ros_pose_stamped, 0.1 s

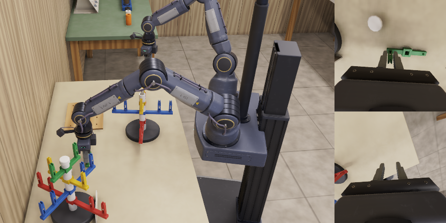R 455 -306 152, 0 0 -100, -16 -99 0, 33. L 601 325 44, 2 1 -100, 26 -97 0, 17. Base. Camera 164 1361 1071, 9 -81 -59, -99 -13 3
right_pose: {position: {x: 0.4547, y: -0.3059, z: 0.1518}, orientation: {x: -0.997, y: 0.079, z: 0.000, w: 0.002}}
right_gripper: {position: 0.0327}
left_pose: {position: {x: 0.6012, y: 0.3254, z: 0.0436}, orientation: {x: -0.992, y: -0.129, z: -0.010, w: 0.002}}
left_gripper: {position: 0.0170}
base: {forward: 0.0000, left: 0.0000, turn_left: 0.000}

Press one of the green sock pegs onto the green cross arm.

right_pose: {position: {x: 0.4546, y: -0.3058, z: 0.1520}, orientation: {x: -0.997, y: 0.079, z: 0.000, w: 0.001}}
left_pose: {position: {x: 0.6012, y: 0.3246, z: 0.0444}, orientation: {x: -0.992, y: -0.130, z: -0.011, w: 0.002}}
left_gripper: {position: 0.0318}
